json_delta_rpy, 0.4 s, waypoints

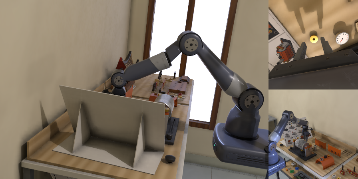R 628 108 59, 0 0 -100, -29 -96 0, 46. Base. Camera 350 1411 634, 15 -95 -28, -98 -18 9

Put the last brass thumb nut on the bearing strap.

{"arm": {"position": {"x": -0.8, "y": -3.3, "z": -31.5}}, "base": {"forward": 0.0, "left": -0.1, "turn_left": 0.0}}
